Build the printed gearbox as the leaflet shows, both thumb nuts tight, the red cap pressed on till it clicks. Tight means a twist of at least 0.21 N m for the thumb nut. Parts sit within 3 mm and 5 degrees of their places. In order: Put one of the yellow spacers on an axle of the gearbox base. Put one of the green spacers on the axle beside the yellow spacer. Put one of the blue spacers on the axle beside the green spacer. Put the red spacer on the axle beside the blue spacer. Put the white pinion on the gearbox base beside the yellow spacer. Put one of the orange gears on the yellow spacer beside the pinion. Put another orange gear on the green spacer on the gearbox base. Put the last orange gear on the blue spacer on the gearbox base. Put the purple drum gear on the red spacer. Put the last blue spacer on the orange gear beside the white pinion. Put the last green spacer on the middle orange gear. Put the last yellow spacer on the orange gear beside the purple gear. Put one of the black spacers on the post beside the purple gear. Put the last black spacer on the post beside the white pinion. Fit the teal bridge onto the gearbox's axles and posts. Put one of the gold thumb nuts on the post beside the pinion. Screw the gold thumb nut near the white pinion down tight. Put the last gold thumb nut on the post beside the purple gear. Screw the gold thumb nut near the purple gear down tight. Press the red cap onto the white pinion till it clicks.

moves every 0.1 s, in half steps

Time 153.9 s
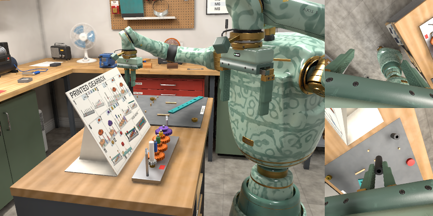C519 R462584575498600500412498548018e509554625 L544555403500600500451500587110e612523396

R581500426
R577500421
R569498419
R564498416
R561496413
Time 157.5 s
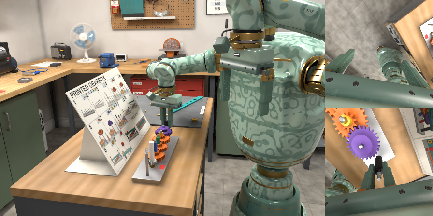C519 R501611514500600500413500549027e490568585 L544555403500600500451500587110e612523396

R502500501
hold
R502494501
R502474501
R500450504
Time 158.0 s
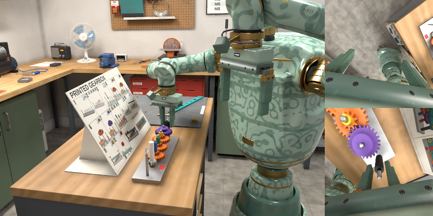C519 R501609514500600500413500549029e490566585 L544555403500600500451500587110e612523396

R496432511500498500500
R491430525501494498513
R481452556501488498500e510478553
R474478586500484500500e523502583
R469496602500482500500
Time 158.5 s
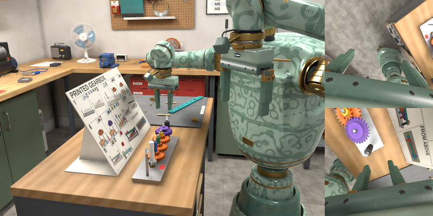C519 R497595526500600499409500542042e492558596 L544555403500600500451500587110e612523396

R469500606500480500500
R469500606503480499500
R467500603503480499500
R463502601502480501500
R463502601502480501500
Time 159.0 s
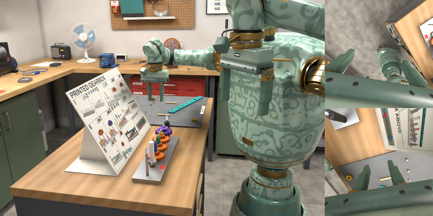C519 R488595553500600499403500524042e506558622 L544555403500600500451500587110e612523396

R457502600502480501500
R448504595502480501500
R434502583502480501500
R421500569502478501500
R407500549502478501500
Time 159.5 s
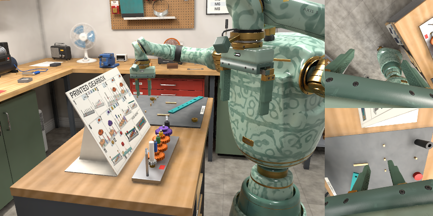C519 R474595575500600499400500507042e516556632 L544555403500600500451500587110e612523396

R400500529502480501500
R396500511502480501500
R396504498502480501500
R409516480501482503500
R425530470501486503500
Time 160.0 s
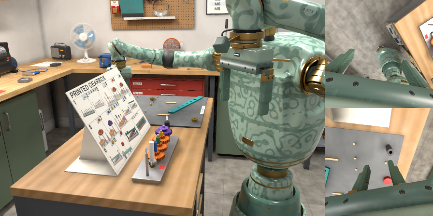C519 R445597579502600499401501485042e503562617 L544555403500600500451500587110e612523396

R455540478501492503500
R482540490
R498524499
hold
hold
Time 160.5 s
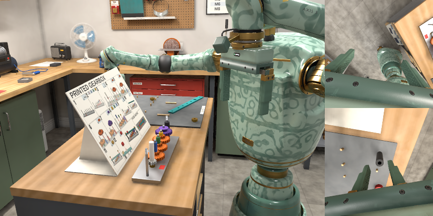C519 R439604577501600500402501482042e500566612 L544555403500600500452500587110e612523396

hold
R498514499
R497530496501500503500
R497534496
R501528498
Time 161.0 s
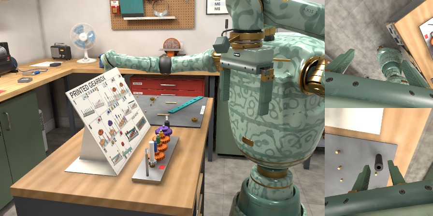C519 R439609576499600500402500482042e500568612 L544555403500600500451500587110e612523396

R503518499
R502508501
R502502501
hold
hold
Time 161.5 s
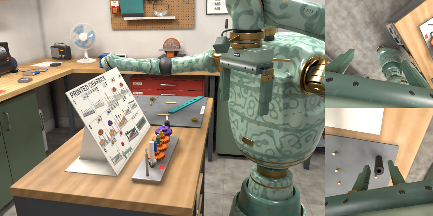C519 R439612576499600500402499482042e501569612 L544555403500600500451500587110e612523396

R500500500500500500460
R500500500500500500460
R500500500500500500473
R502498501
hold
R500492500
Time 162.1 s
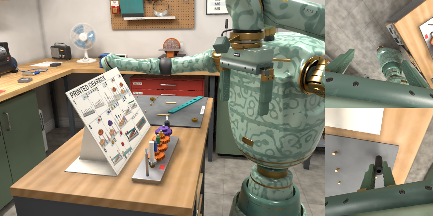C519 R439612576499600500402499482017e501569612 L544555403500600500451500587110e612523396

R501482498
R501470498
R500462500
R502474501
hold
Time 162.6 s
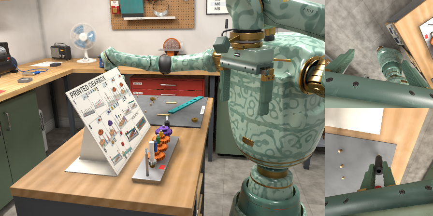C519 R439606576499600500402499482017e500566612 L544555403500600500451500587110e612523396

hold
hold
R502474501
R504446502
R510420503500498500500
R519410506
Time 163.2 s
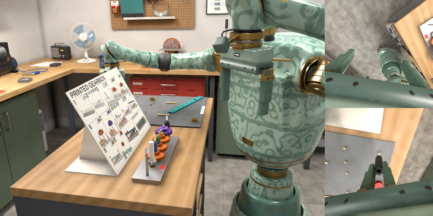C519 R439598576499600500402499482017e500562612 L544555403500600500451500587110e612523396

R545422518500496500500
R570446527501494498500
R590472522499492497500
R604490506499492497500
R605498487499492497500
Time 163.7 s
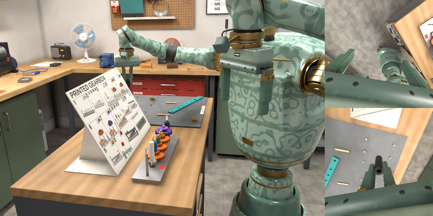C519 R459583580498600500403498476017e509554626 L544555403500600500452500587110e612523396

R600498471500490496500
R583498445500490496500
R564500421499490497500
R537500404499488497500
R512498395499490497500e442490434
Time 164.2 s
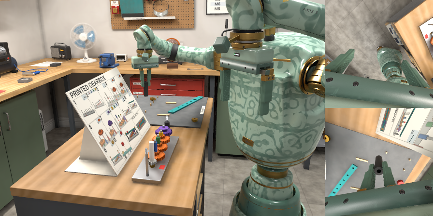C519 R478582564499600501406499467017e508553624 L544555403500600500451500587110e612523396

R496498391498490499500e443484425
R489496391497490501500
R488498393498492499500e450486411
R487498395498492499500e459482412
R485498394499492502500e464492407
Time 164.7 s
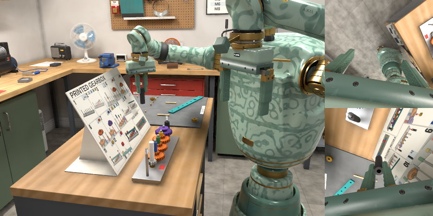C519 R476582535501600501409501459017e494549601 L544555403500600500451500587110e612523396

R485498394498492504500e470498401
R487500395497492501500
R487498395497492501500
R486498397497490501500
R485498394499490502500
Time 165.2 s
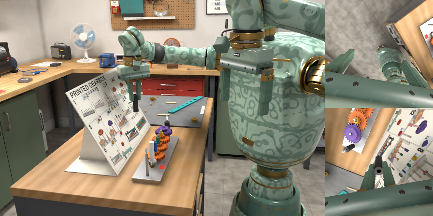C519 R472581509501600500412501453017e489547573 L544555403500600500451500587110e612523396

R486498392499492502500
R488498398497492501500
R491498420497494501500
R495498447499496502500
R498498474
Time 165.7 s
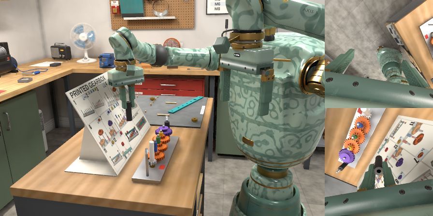C519 R469580483501600501416501446017e492546548 L544555403500600500451500587110e612523396

hold
hold
hold
hold
B501506498
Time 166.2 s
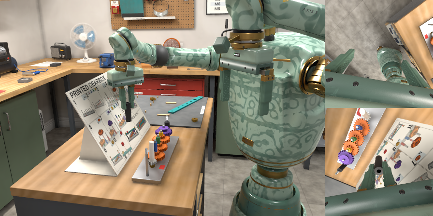C519 R469580482500600500416500446017e493546547 L544555403500600500451500587110e612523396

B501515495
B502526492
B503535489
B504543486
B505550484
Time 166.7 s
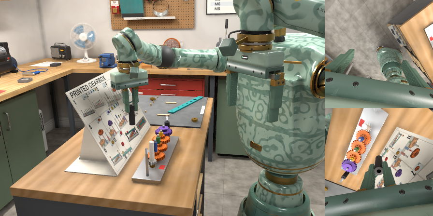C519 R473580473500600500414500449017e500546537 L546555392500600500454500589110e614523382

B506555482
B506556481
B505556481
B505555482
B505550484
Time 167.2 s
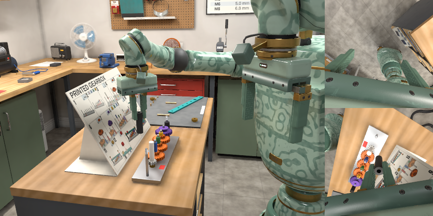C519 R481580455500600500411500455017e512546517 L548555369500600500461500592110e615523354

B504544486
B503535489
B502526492
B501515495
hold
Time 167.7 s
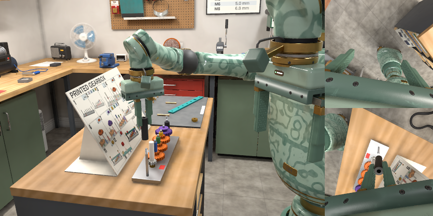C519 R485580444500600500409501458017e518546505 L549555355500600500464500593110e615523339

hold
hold
hold
hold
hold
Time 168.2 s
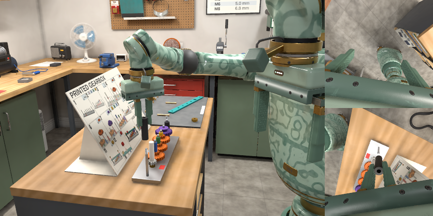C519 R485580444500600500409501458017e518546505 L549555355500600500464500593110e615523338

hold
R504510497
R506520494499500502500
R504522497
R500520500
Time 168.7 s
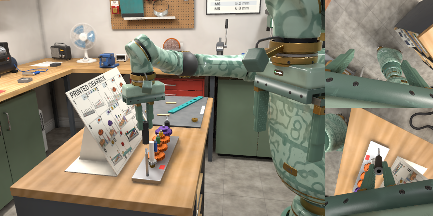C519 R486584444500600500409500458017e518549506 L549555355500600500464500593110e615523339

R500512500
hold
R502498501
hold
hold
R502504501
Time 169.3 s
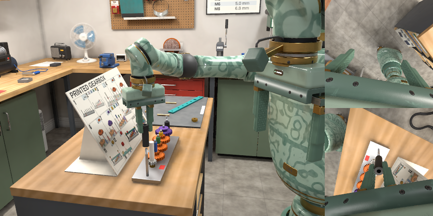C519 R486586444500600500409500458017e518550506 L549555356500600500464500593110e615523339

R502508501
R502510501
R503514499
R503524499
R502534501
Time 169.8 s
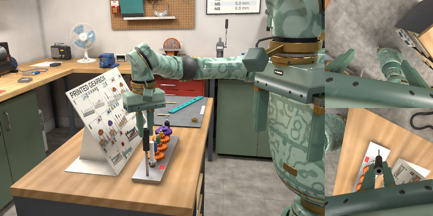C519 R486590444500600500409500458017e518553506 L549555355500600500464500593110e615523339

R500542500
R500548500
R502554501
R501552503
R501548503
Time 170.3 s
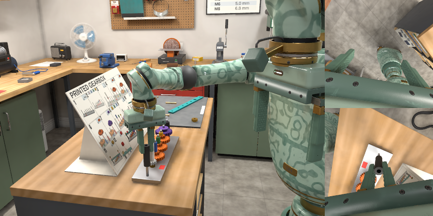C519 R486603444500600500409500458017e518562508 L549555355500600500464500593110e615523339

R502542501
R502532501
R501520503
R501510503
hold
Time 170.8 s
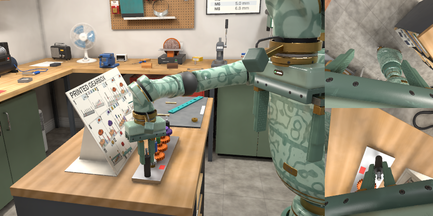C519 R486611443500600500409500458017e518566508 L549555355500600500464500593110e615523339

hold
R501500503500500500514
R501500503500500500512
hold
hold
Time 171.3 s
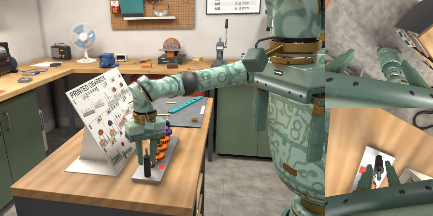C519 R486611444500600500409500458029e518567508 L549555356500600500464500593110e615523339

R503484499
R502460501
R503440506500504500500
R504432514500508500500
R506442526501516498523
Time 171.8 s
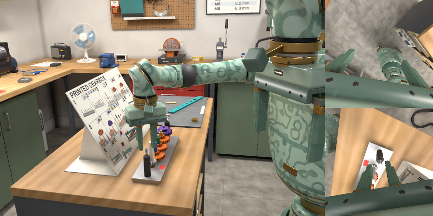C519 R487598446499600500407499463032e517559509 L549555355500600500464500593110e615523339

R510466544501528498500
R514488553500534500500
R515496556500536500500
R516498554501538498500
R518498555501538498500
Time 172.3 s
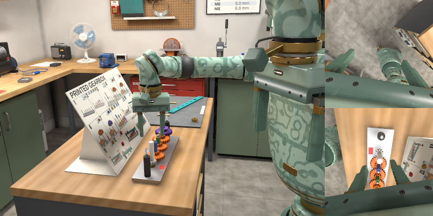C519 R489595458499600500400499491052e517554524 L549555356500600500464500593110e615523339

R518500555501538498500
R515502556501536498500
R513500555500536500500e511498556
R515500556500538500500
R514500558501538498500
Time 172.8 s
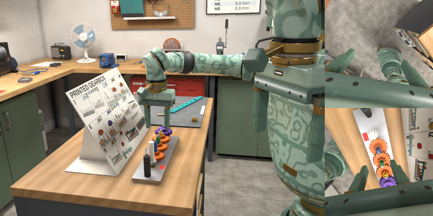C519 R494596475499600500404499529052e519552540 L549555355500600500464500593110e615523339

R512500557501536498500
R513498555500536500500
R515498556500536500500
R515496556499536497500
R516498554501536498500
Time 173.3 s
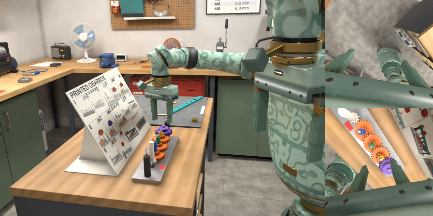C519 R497595490500600500420500560052e525550555 L549555356500600500464500593110e615523339

R516498554501536498500
R513498555500536500500
R513498555500538500500
R512498557501538498500
R512500557501536498500
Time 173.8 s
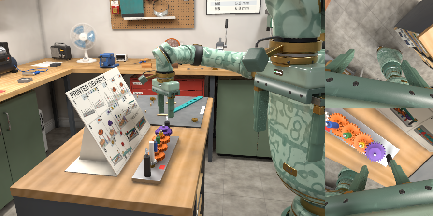C519 R500595504500600500443500582052e534549568 L549555356500600500464500593110e615523339

R512502557500536500500
R513500555500536500500
R513498555501536498500
R513500555501536498500
R513500555500536500500
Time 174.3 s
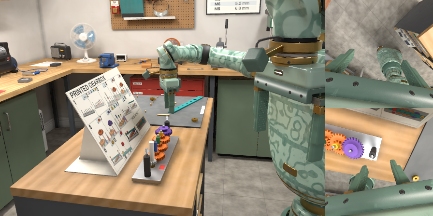C519 R503595519500600500475500597052e544550579 L549555356500600500464500593110e615523339

R516500554502536501500
R516498554502536501500
R511498542500528500500
hold
R500500504501502498500
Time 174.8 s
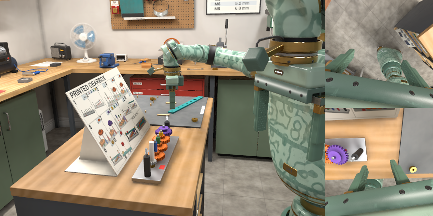C519 R506595531500600500501500600052e553552585 L549555356500600500464500593110e615523339

R500500500
hold
R504500514500508500500
R509500537500524500500
R512498552500534500500
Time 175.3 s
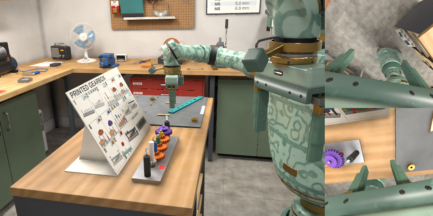C519 R507595536500600500512500599052e555553587 L549555355500600500464500593110e615523339

R512498557500536500500
R512498557500536500500
R513498555500538500500
R513498555502538501500
R514500553502536501500
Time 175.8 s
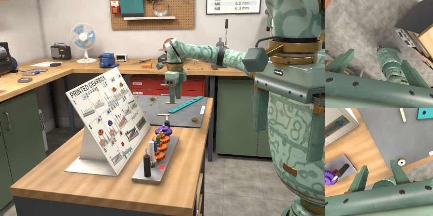C519 R510595550500600500543500590052e567555593 L549555356500600500464500593110e615523339

R514500553500536500500
R513500555500536500500
R514500558501536498500
R514500558501536498500
R512498557500536500500
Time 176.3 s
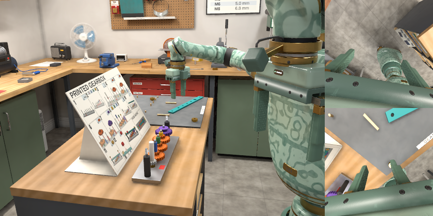C519 R514595566500600500573500568052e577557596 L549555356500600500464500593110e615523339

R513498555502536501500
R513498555502536501500e527508505
R515498556500538500500
R515498556500538500500
R514498553500536500500
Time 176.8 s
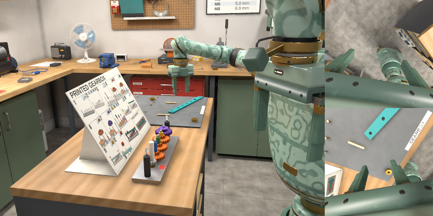C519 R518595582500600500592500538052e586558597 L549555356500600500464500593110e615523339

R514500553500536500500
R513500555500536500500e520504502
R515500556503536499500e518504501
R515500556503536499500e518500501
R513500555500536500500e518500501
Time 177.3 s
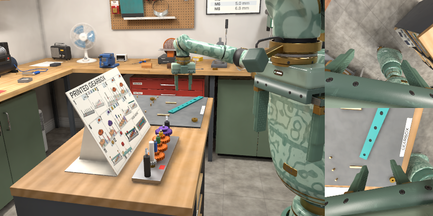C519 R521595597500600500600500505052e591558598 L549555356500600500464500593110e615523339

R513498555500536500500e513498500
R515500556500536500500e513496500
R513502555502536501500e509498500
R511506554502536501500e504502500
R511510554500538500500e507502499
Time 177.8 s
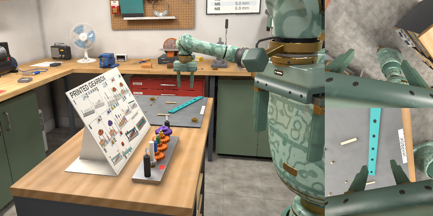C519 R525596610500600500596500474052e594557598 L549555356500600500464500593110e615523339

R513522555500538500500e504502500
R517540557503536499500e504510500
R514562549503530499500e505524498
R509584534502522501500e505530498
R506584522502514501500e505528498
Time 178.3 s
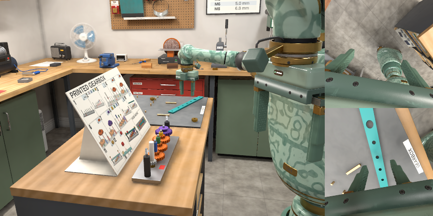C519 R528610624501600500584499446052e595561598 L549555356500600500464500593110e615523339

R504564509e507522499
R502538501
R500516500
hold
hold
hold
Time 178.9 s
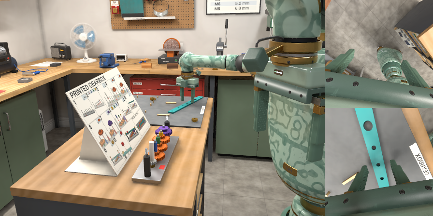C519 R528619625500600500583500444052e595564597 L549555356500600500464500593110e615523339

R498506499499500502500
R496514498
R498516499
R498514499
R498510499
